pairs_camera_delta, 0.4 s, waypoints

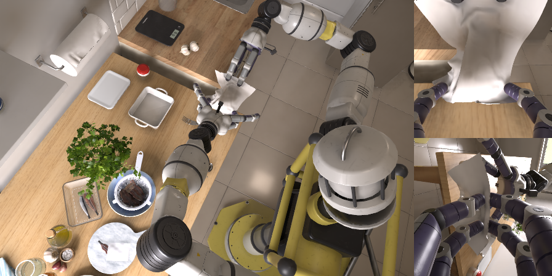R 131 -273 1377, -44 89 13, -13 8 -99, 0, tips 29 -7 235, 29 17 236, -29 14 236, -29 -11 235. L 90 -164 1448, 35 -53 77, 89 46 -9, 202, tips 29 159 208, 29 -164 206, -29 -86 234, -29 56 235. Camera 1295, 11 -39 -91

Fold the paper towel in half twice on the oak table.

R: position x=-1 y=+4 z=+9 rotation rx=+3.6 ry=+1.8 rz=-0.3 thumb thumb_x=+1 thumb_y=+16 thumb_z=-7 index index_x=+0 index_y=-26 index_z=-12 middle middle_x=+0 middle_y=-25 middle_z=-12 ring ring_x=+0 ring_y=+22 ring_z=-10 | L: position x=-11 y=+17 z=-5 rotation rx=-0.2 ry=-0.1 rz=+0.0 thumb thumb_x=+0 thumb_y=+0 thumb_z=+0 index index_x=+0 index_y=-1 index_z=+0 middle middle_x=+0 middle_y=-1 middle_z=+0 ring ring_x=+0 ring_y=+2 ring_z=+0
